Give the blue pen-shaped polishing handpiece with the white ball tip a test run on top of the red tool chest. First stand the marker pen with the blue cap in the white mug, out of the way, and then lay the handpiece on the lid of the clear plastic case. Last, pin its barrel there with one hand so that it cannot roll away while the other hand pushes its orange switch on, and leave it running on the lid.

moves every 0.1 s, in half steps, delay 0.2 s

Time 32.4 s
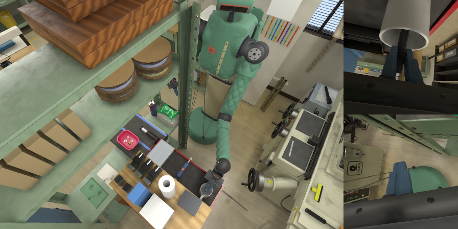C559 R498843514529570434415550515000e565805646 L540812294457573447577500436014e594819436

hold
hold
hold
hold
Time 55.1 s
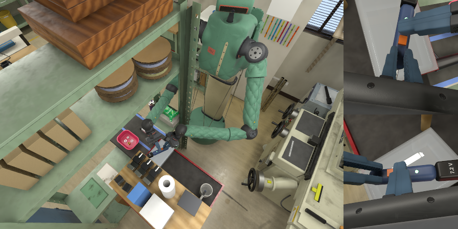C559 R463816365539564434414500449000e486816515 L471818371443577473458500591013e627794393

hold
hold
hold
hold
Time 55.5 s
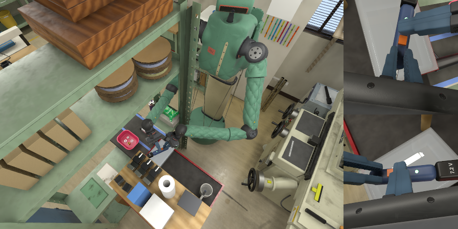C559 R463816365539564434414500449000e486816515 L471818371443577473458500591013e627794393

hold
hold
hold
hold
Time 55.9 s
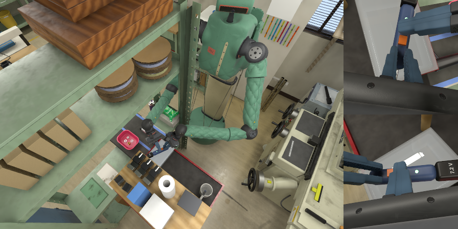C559 R463816365539564434414500449000e486816515 L471818371443577473458500591013e627794393

hold
hold
hold
hold
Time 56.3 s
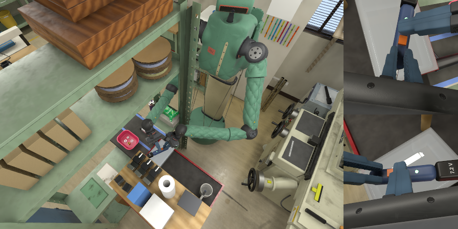C559 R463816365539564434414500449000e486816515 L471818371443577473458500591013e627794393

hold
R496490501
R494482500
R493464496 L500496503
